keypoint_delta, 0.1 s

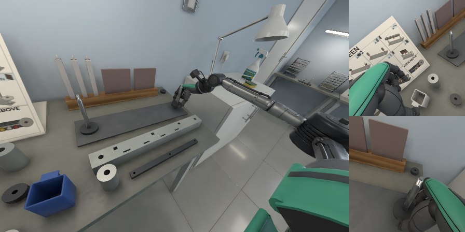R 83 322 504, -34 93 -16, -42 0 91, 29, tips 15 16 124, 15 76 125, 6 44 63, -10 43 56, -22 42 51. L -372 174 70, 13 99 6, 39 1 -92, 43, tips 15 -7 124, 15 -87 125, 6 -43 74, -10 -41 66, -21 -39 60. Base. Head -35 22. Camera 366, 13 63 77, 98 -21 0

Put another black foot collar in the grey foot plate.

R500506500493501514506501487t501513498i501488498m500500500r500500500l501499501 L500500500498500504502500496t501499500i500500500m500501500l500500500
